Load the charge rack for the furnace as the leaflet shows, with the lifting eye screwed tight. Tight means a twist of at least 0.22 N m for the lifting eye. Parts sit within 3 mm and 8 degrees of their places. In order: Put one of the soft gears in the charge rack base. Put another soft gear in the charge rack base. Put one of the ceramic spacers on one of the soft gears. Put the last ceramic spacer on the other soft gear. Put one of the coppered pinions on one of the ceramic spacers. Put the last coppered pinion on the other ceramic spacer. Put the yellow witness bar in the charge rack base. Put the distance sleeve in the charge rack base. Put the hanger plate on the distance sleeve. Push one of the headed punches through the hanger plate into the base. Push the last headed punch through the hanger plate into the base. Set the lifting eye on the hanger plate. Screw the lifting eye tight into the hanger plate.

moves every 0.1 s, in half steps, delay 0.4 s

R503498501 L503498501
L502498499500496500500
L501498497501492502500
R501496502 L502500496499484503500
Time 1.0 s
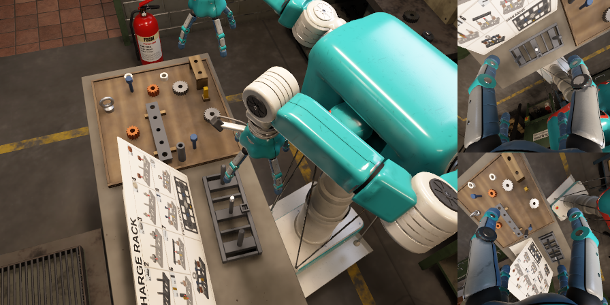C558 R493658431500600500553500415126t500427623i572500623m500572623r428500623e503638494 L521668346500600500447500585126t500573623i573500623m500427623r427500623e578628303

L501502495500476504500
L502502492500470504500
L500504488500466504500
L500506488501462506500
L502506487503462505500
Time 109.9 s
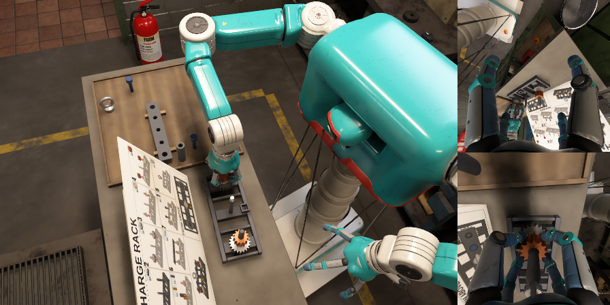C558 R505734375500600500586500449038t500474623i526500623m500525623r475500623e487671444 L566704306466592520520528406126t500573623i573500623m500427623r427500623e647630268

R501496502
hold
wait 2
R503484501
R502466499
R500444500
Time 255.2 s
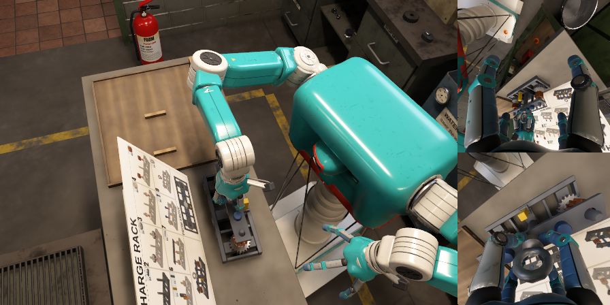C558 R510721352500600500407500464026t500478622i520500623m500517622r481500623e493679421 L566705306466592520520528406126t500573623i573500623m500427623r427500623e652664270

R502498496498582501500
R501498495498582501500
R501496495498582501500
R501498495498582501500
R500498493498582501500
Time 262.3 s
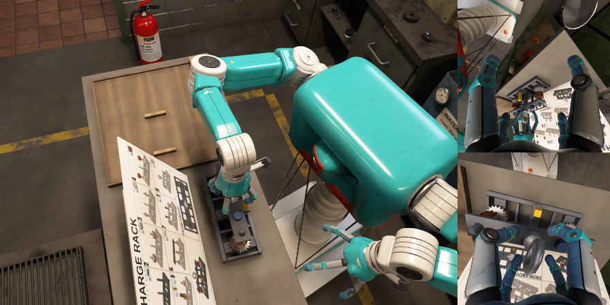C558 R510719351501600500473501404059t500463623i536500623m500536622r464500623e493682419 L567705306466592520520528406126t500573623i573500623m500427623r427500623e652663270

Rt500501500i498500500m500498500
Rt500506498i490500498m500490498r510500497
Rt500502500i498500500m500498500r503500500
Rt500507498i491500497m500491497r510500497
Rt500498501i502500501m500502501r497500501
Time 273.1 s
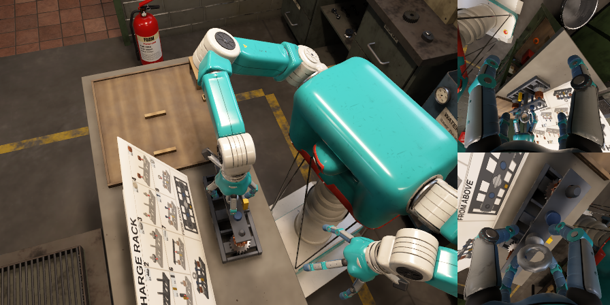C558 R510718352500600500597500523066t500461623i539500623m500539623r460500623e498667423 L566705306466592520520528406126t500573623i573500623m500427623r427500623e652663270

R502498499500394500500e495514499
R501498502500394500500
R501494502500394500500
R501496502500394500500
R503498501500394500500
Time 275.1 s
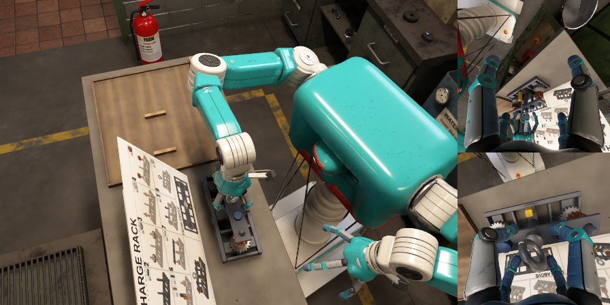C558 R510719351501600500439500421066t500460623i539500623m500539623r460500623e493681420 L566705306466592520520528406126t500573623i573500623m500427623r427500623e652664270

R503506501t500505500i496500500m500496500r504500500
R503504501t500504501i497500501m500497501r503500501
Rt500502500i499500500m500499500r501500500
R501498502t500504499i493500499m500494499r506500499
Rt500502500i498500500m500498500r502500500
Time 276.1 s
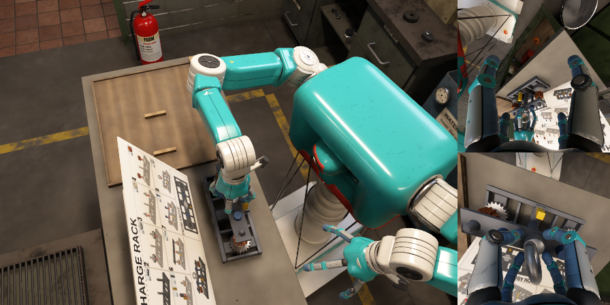C558 R510721351500600500480501402042t500472623i527500623m500527622r472500622e493682420 L566705306466592520520528406126t500573623i573500623m500427623r427500623e652663270

Rt500505498i493500498m500493498r506500498
Rt500504500i496500500m500497500r503500500
Rt500505500i495500500m500496500r504500500
Ri497500501m500497501r503500501
Rt500505500i496500500m500496500r504500500
R500496500t500505500i500500499m500496500r504500500
Rt500501500i501500500m500495500r505500500
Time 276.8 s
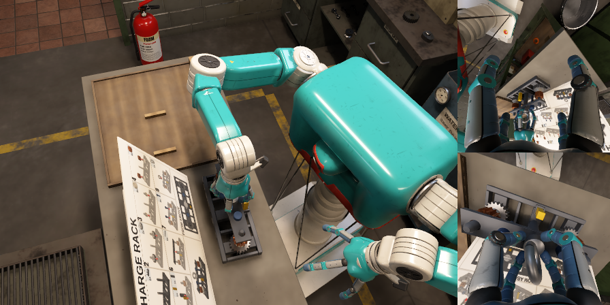C558 R510721352500600500480501402036t500475623i524500623m500524622r475500622e493682420 L566705306466592520520528406126t500573623i573500623m500427623r427500623e652663270

Rt500499499
Rm500501500r502500500
Rt500509497i491500496m500492496r507500496
Rt500515494i483500492m500484492r515500492
Rt500514495i483500492
Ri484500493r514500493
Rm500484493
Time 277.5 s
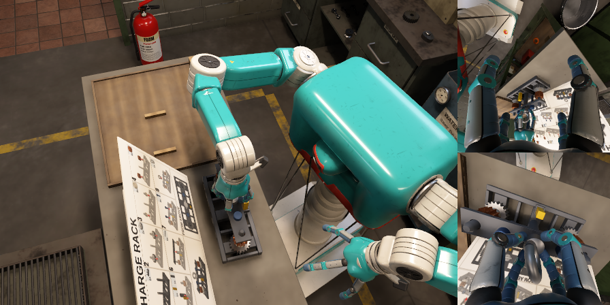C558 R510722351500600501480501402026t500479623i522500622m500519623r482500622e493682420 L566705306466592520520528406126t500573623i573500623m500427623r427500623e652663270

hold
R503496501500508500500
R503496501500518500500
R503498501498528501500
R503498501498534501500
R502498499500538500500t500513494i484500493m500483491r515499492
R502500499500542500500t500515493i482500492m500481490r518499491
R502498499500544500500t500516492i480500490m500479488r520499489
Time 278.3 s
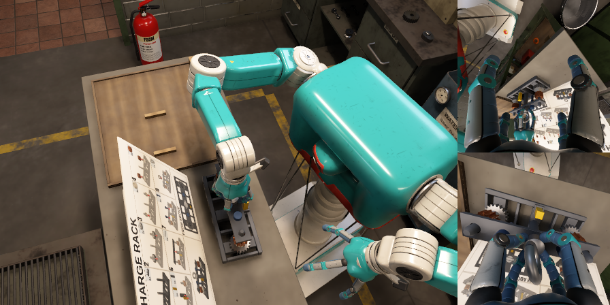C558 R510722351500600501471501404026t500479623i522500622m500519623r482500622e493682420 L566705306466592520520528406126t500573623i573500623m500427623r427500623e652663270

R502498499500544500500t500517492i479499490r520499489
R502498499500544500500m500479488r520499489
R502498499498544501500r520499489
R502498499498546501500
R502498499500546500500
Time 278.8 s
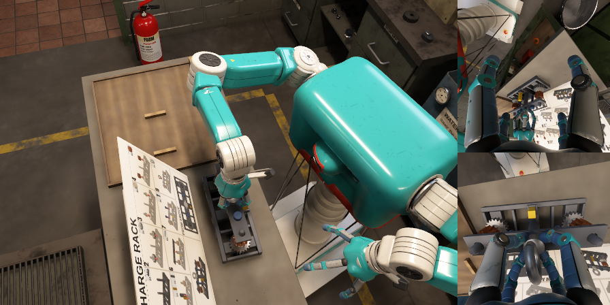C558 R510722352500600501435501424026t500480623i521500622m500519622r482500622e493681420 L566705306466592520520528406126t500573623i573500623m500427623r427500623e652663270

R502498499500544500500
R502498499500544500500
R501498497498544501500
R501496497498544501500
R501498497500544500500
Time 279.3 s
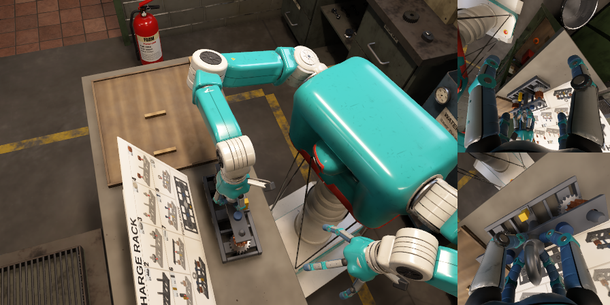C558 R510722352501600501412501453026t500480623i521500622m500519622r482500622e493680421 L567705306466592520520528406126t500573623i573500623m500427623r427500623e652663270

R501498497500546500500
R501498497498546501500
R501498497498544501500
R501498497500544500500i480499490r521499489
R501498497500544500500i480499490r521499489
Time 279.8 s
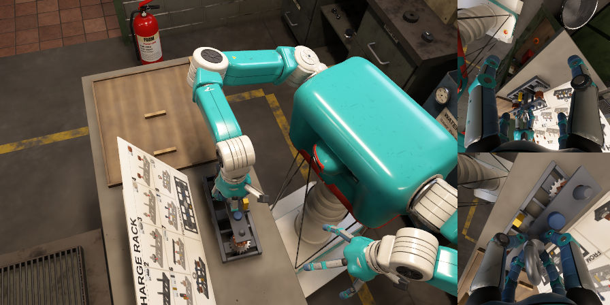C558 R510722352501600500400501496026t500480623i521500622m500519622r482500622e493678421 L567705306466592520520528406126t500573623i573500623m500427623r427500623e652663270

R500498496500546500500i480499490r521499489
R498498497499546503500i480499491r521499489
R498498497499544503500i480499491r521499489
R498498497500544500500i480499491r521499489
R498498497500546500500i480499490r521499488
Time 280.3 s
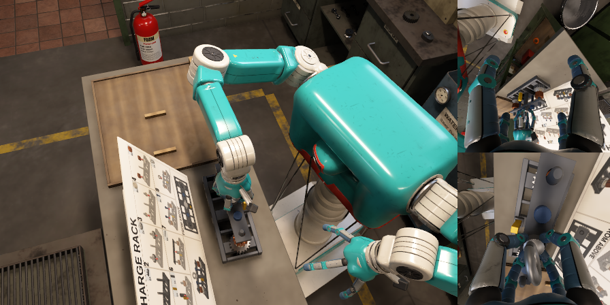C558 R511722352501600500405501532026t500480623i521500622m500519622r482500622e494677422 L567705306466592520520528406126t500573623i573500623m500427623r427500623e652663270

R498498497498546501500i480499490r521499488
R498498497498544501500i480499490r521499488
R498498497500544500500i480499490r521498488
R498498497500546500500i480499490r521498488
R498498497501546502500i480498490r521498488
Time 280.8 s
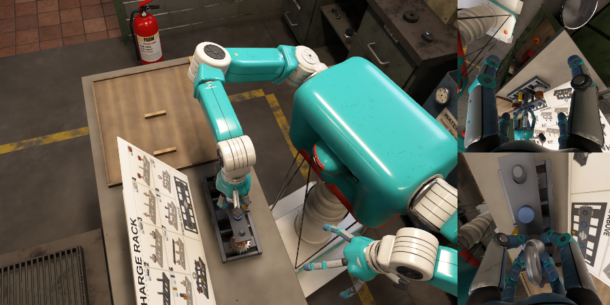C558 R511722352500600500429500571026t500480623i521500623m500519622r481500622e494675422 L567705306466592520520528406126t500573623i573500623m500427623r427500623e652663270

R496498498501544502500i480498490m500478488r521498488
R496498498498544501500i480498490r521498488
R496498498498546501500i480498490r521498488
R496498498500546500500i480498490r521498488
R496498498500544500500i480498490r521498488
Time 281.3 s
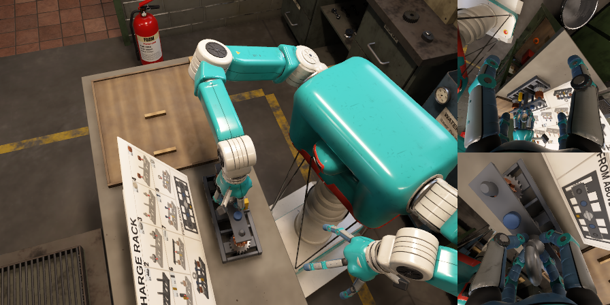C558 R511722352500600500460500592026t500480623i521500623m500519622r482500622e495673422 L567705306466592520520528406126t500573623i573500623m500427623r427500623e652663270

R496498498500544500500i480498490r521498488
R496498498501546502500i480498490r521498488
R496498498501546502500i480498490r521498488
R495498499500546500500i480498490m499478488r521498488
R495498499500544500500i480498490m499478488r521498489
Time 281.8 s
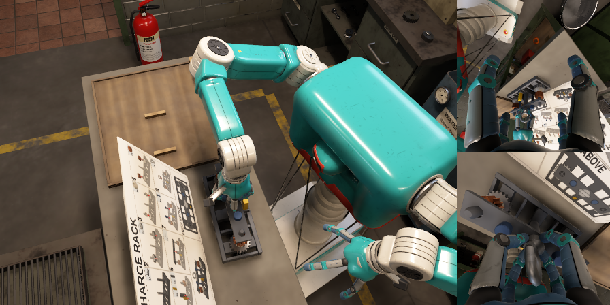C558 R511722352500600500504500600026t500480623i521500623m500519622r482500622e496671423 L567705306466592520520528406126t500573623i573500623m500427623r427500623e652663270

R496498500500546500500i480498490m499478488r521498488
R496498500501546502500i480498490m499478488r521498488
R496500500501544502500i480498490m499478488r521498489
R496498500500544500500i480498490m499478488r521498489
R496498500500546500500i480498490m499478488r521498489
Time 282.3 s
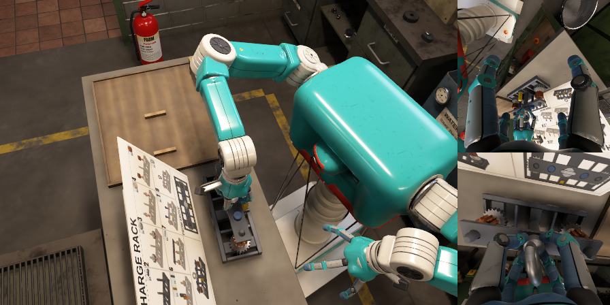C558 R511722352500600500540500592026t500480623i521500623m500519622r482500622e497669423 L567705306466592520519528406126t500573623i573500623m500427623r427500623e652663270

R496500500500546500500i480498490m499478488r521498488
R496498500500546500500i480498490m499478488r521498488
R496498500500546500500i480498490m499478488r521498489
R496500500501546502500i480498490m499478488r521498489
R496498500501544502500i480498490m499478488r521498488
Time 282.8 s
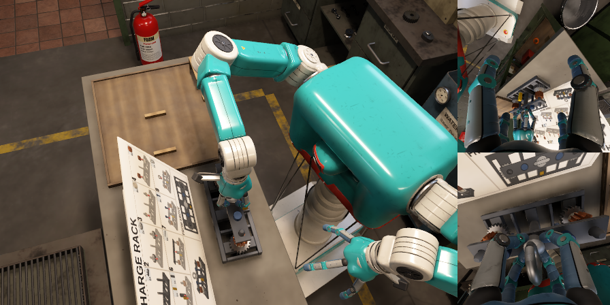C558 R511722352500600500573500568026t500480623i521500623m500519623r482500622e498667423 L567705306466592520520528406126t500573623i573500623m500427623r427500623e652663270

R500498500500496500500i480498490m499478488r521498488 L500498500
Ri480498490m499478488r521498489
Ri480499490m499478488r521498489
Ri480499490m499478488r521498489
Ri480499490m499478488r521498489
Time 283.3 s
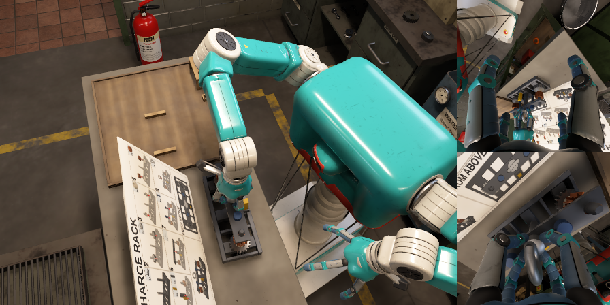C558 R511722351499600500593501537026t500480623i521500623m500519623r482500622e499665423 L567705306466592520520528406126t500573623i573500623m500427623r427500623e652663270

Rt500514494i483499492m499481490r518499491
Rt500506498i492499498m500491497r508499497
Rt500499500i501500500m500501500r499500500
Rt500498500i502500500m500502500r498500500
Rt500497500i503500500m500503500r497500500
hold
Ri502500500m500502500r498500500
Ri502500500m500502500
Rt500499500i503500500m500503500
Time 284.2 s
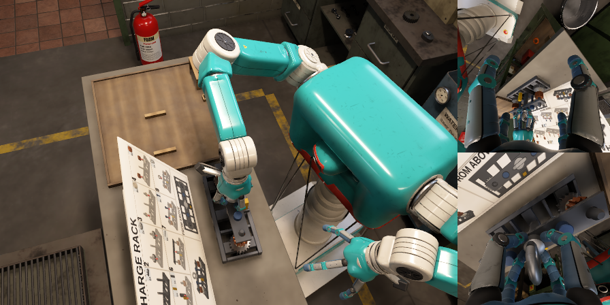C558 R511722351499600500589501546031t500478623i523500623m500521623r479500623e499665423 L567705306466592520520528406126t500573623i573500623m500427623r427500623e652663270

R501496502500488500500i503500500r499500500
R501496502500474500500t500498499i504500500m500503500r498500500
R501494502500466500500r495500500
R503494501500462500500t500498500i503500501m500502501
R503494501500448500500t500498501i500500501m500502501
R501496502500432500500r498500501
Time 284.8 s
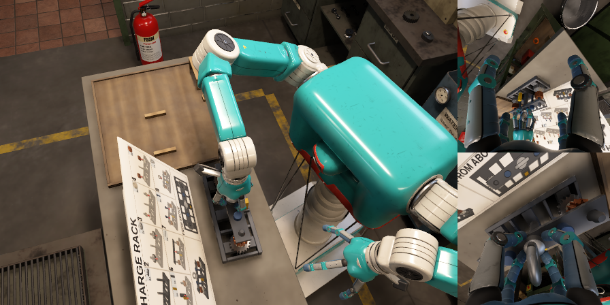C558 R511722351500600500586500551036t500475623i526500623m500524623r478500623e498666423 L566705306466592520520528406126t500573623i573500623m500427623r427500623e652663270

R501496502500432500500t500499500i499500500m500501500
R501496502500440500500
R503498501500452500500
R501498502500466500500
R501496502498480501500
